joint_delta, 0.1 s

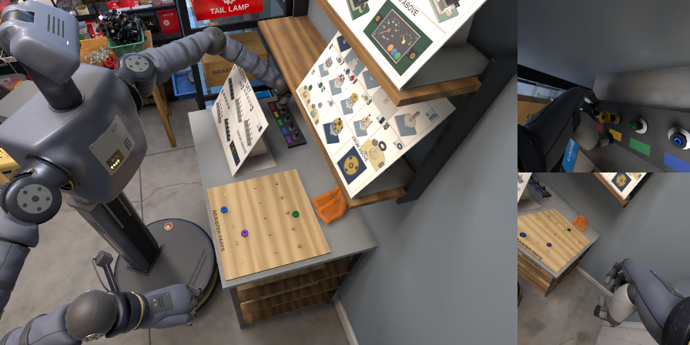R joints 37 77 -20 122 92 -73 -2, 442 -300 352, 0 0 -100, 76 65 0, 11, tips 17 28 107, 17 66 108, 6 43 74, -10 40 66, -21 39 60. L joints 68 73 -107 64 60 -57 88, 411 696 56, -21 -3 -98, -19 -98 7, 11, tips 17 -28 107, 18 -65 107, 7 -45 62, -10 -43 56, -22 -42 51. Torso joints 790. Base. Camera 661 -401 1082, -19 55 -81, 95 31 -1

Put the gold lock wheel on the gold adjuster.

R500500500500500500500501t500500500i500500500m500500499r500500500l500500499 L495496500494501504502489t500496498i501505498m500500500r500500500l501501500 B500500500
